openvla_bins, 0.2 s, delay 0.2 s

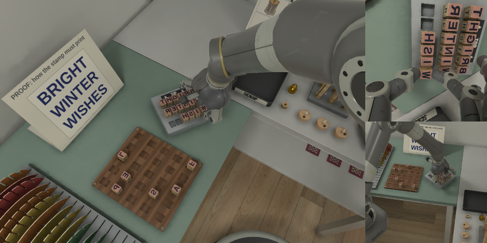R 66 -45 827, -12 34 93, -42 -87 26, 17, tips 0 -22 175, 30 95 176, 0 19 178, -30 96 176. Camera 749, 5 -49 -87

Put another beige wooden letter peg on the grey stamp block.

128 129 130 128 128 128 3 128 128 128 128 127 128 128 128 128 128 127 128
